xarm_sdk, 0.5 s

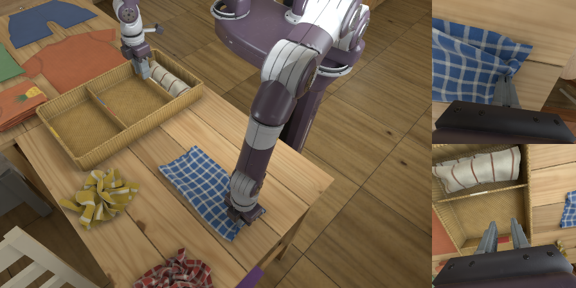R 368 -303 182, 0 0 -100, 0 100 0, 30. L 455 259 14, 1 0 -100, 0 100 0, 2. Base. Camera 743 462 831, -42 -44 -79, -72 69 -1
right.set_servo_cartesian([368.3, -302.6, 182.1, 179.8, 0.0, -179.8])
right.set_gripper_position(275)
left.set_servo_cartesian([455.3, 258.9, 13.6, 179.7, 0.4, -179.9])
left.set_gripper_position(16)
base.move(0.0, 0.0, 0.0)

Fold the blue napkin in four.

right.set_servo_cartesian([368.6, -302.8, 182.0, 179.8, -0.1, -179.8])
left.set_servo_cartesian([454.7, 255.0, 10.8, 179.8, 0.2, -180.0])
left.set_gripper_position(22)
base.move(0.2, 0.0, 0.0)
